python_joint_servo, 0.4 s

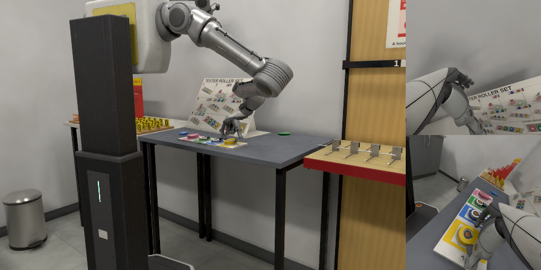R joints 1 59 -34 123 74 -56 -40, 375 -270 877, -10 3 -99, 22 98 0, 30, tips 14 18 122, 16 82 124, 7 46 75, -11 45 66. L joints 114 37 -89 78 -95 72 -112, 674 -41 1347, 0 0 -100, -100 0 0, 104, tips 9 10 133, 25 -112 135, 7 -113 135, -11 -113 131. Torso joints 892. Base. Camera -950 -919 1196, 84 51 -19, 51 -86 -3
right.servo_j([0.016, 1.028, -0.593, 2.147, 1.291, -0.983, -0.692])
right.gripper.move(0.030)
right.move_thumb(0.014, 0.018, 0.122)
right.move_index(0.016, 0.082, 0.124)
right.move_middle(0.007, 0.046, 0.075)
right.move_ring(-0.011, 0.045, 0.066)
left.servo_j([1.995, 0.643, -1.557, 1.358, -1.654, 1.254, -1.959])
left.gripper.move(0.104)
left.move_thumb(0.009, 0.010, 0.133)
left.move_index(0.025, -0.112, 0.135)
left.move_middle(0.007, -0.113, 0.135)
left.move_ring(-0.011, -0.113, 0.131)
torso.move(0.892)
base.move(0.000, 0.000, 0.000)

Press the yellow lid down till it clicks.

right.servo_j([-0.001, 1.031, -0.594, 2.168, 1.256, -0.973, -0.680])
right.gripper.move(0.031)
right.move_thumb(0.014, 0.018, 0.123)
right.move_index(0.016, 0.083, 0.124)
right.move_middle(0.006, 0.047, 0.080)
right.move_ring(-0.011, 0.043, 0.071)
left.servo_j([1.995, 0.642, -1.557, 1.357, -1.654, 1.254, -1.959])
